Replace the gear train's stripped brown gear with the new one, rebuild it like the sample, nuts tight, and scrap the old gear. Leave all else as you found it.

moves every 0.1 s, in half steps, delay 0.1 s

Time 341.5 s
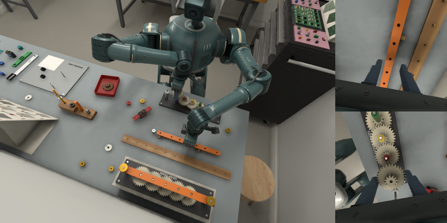C560 R521672377500600501467501406062e446607378 L534684320501600499468500405042e595625361

L502500499
hold
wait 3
R501502502
R501506502
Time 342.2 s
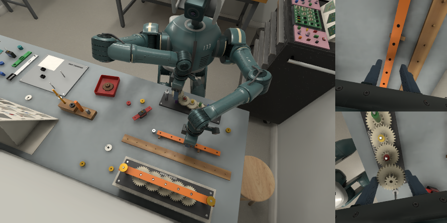C560 R521672377500600501467501406062e446607378 L534684319501600499468500405042e595625361

R501510502
R501510502
R500512500
R500512500
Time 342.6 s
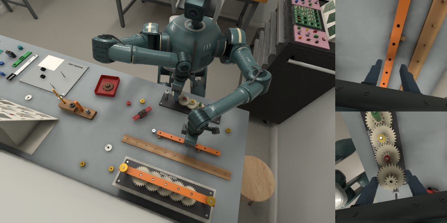C560 R522674378500600501467501406062e446608378 L534684319501600499468500405042e595625361

R500512500
R500512500
R500512500
R502512499
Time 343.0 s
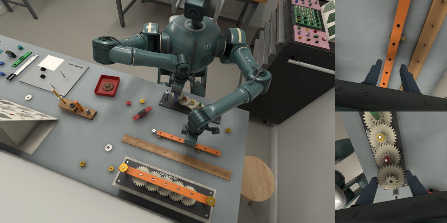C560 R521677378500600501467501406062e447609377 L534684319501600499468500405042e595625361

R502510499
R502510499
R503512501
R503512501
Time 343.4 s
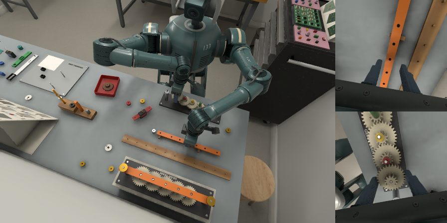C560 R521679378500600501467501406062e447610376 L534684319501600499468500405042e595625361

R502510499
hold
hold
hold
R503500501500500500515
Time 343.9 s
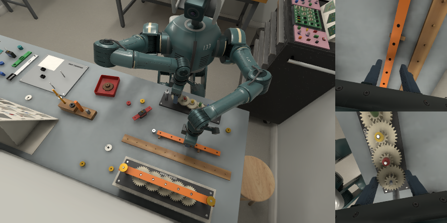C560 R521681378500600501467501406062e447611375 L534684319501600499468500405042e595625361

hold
hold
hold
hold
